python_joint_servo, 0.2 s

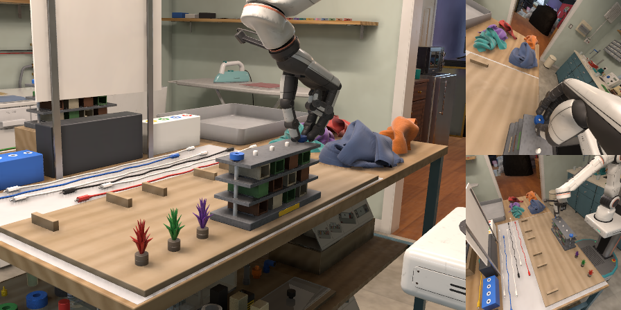R joints -7 11 107 -62 100 99, 519 -68 1012, 2 0 -100, -37 -93 -1, 16, tips 19 47 176, 34 85 178, 9 83 178, -14 61 79, -31 59 72. Torso joints 499. Base. Camera -74 975 1233, 59 -78 -23, -79 -61 3
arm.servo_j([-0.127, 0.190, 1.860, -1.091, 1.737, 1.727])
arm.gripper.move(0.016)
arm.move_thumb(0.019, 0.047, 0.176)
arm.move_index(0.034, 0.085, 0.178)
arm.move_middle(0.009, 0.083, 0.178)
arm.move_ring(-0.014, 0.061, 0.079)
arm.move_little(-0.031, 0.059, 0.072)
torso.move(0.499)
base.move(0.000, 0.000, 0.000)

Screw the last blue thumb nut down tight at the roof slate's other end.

arm.servo_j([-0.065, 0.345, 1.658, -1.064, 2.045, 1.863])
arm.gripper.move(0.001)
arm.move_thumb(0.026, 0.064, 0.170)
arm.move_index(0.032, 0.075, 0.174)
arm.move_middle(0.008, 0.076, 0.175)
arm.move_ring(-0.015, 0.061, 0.080)
